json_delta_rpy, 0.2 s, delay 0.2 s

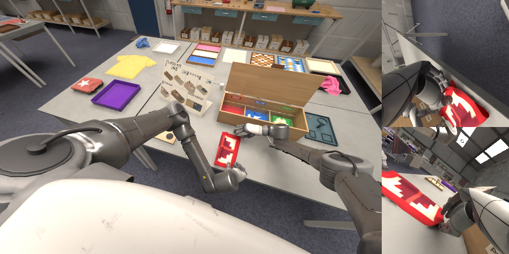R 642 -115 27, 0 47 -88, -1 88 47, 19, tips 16 33 134, 25 68 135, 7 68 135, -11 68 131. L 425 -109 33, 76 26 -59, 0 91 41, 20, tips 16 -33 134, 25 -68 135, 6 -69 135, -11 -69 131. Base. Head 20 54. Camera 125 24 743, 54 20 -82, 34 -94 0

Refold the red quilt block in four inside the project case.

{"right": {"position": {"x": -0.1, "y": -8.3, "z": 8.5}, "rotation": {"roll": -3.8, "pitch": 0.3, "yaw": 0.2}}, "left": {"position": {"x": 0.6, "y": -7.4, "z": 6.3}, "rotation": {"roll": -3.1, "pitch": 0.8, "yaw": 0.6}}}
